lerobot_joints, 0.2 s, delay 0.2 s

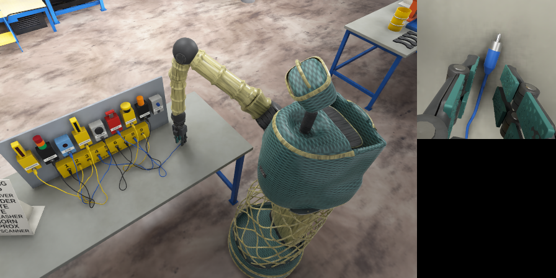R joints 133 27 -28 121 35 -8 70, 473 -555 36, 0 0 -100, -61 79 0, 30. Torso joints 703. Base. Camera 683 604 1433, -21 -61 -76, -95 32 1
{"j1.pos": 133.1, "j2.pos": 26.6, "j3.pos": -28.4, "j4.pos": 121.5, "j5.pos": 34.6, "j6.pos": -7.7, "j7.pos": 69.8, "grip.pos": 27, "t1.pos": 703.3, "forward.pos": 0.0, "left.pos": 0.0, "turn_left.pos": 0.0}

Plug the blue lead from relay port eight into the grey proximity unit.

{"j1.pos": 131.3, "j2.pos": 28.4, "j3.pos": -26.9, "j4.pos": 120.6, "j5.pos": 34.7, "j6.pos": -5.9, "j7.pos": 69.4, "grip.pos": 27, "t1.pos": 703.4, "forward.pos": 0.0, "left.pos": 0.0, "turn_left.pos": 0.0}
